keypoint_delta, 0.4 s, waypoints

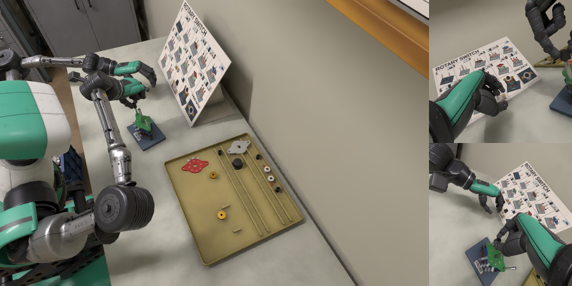R -261 671 634, 2 100 9, 40 -9 91, 1, tips 16 35 125, 16 58 126, 7 44 65, -10 42 58, -22 41 52. L -235 729 778, 64 75 -16, -77 63 -14, 20, tips 15 -30 124, 21 -64 125, 4 -65 125, -12 -65 122, -27 -67 109. Base. Camera 806, 2 82 58, 100 -2 0

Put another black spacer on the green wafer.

R500503500502500504499501496t500508497i502491497m500500500r501499500l501499501 L500499500496503499503497500t500499499i500500500m500501499r500500500 B500500500
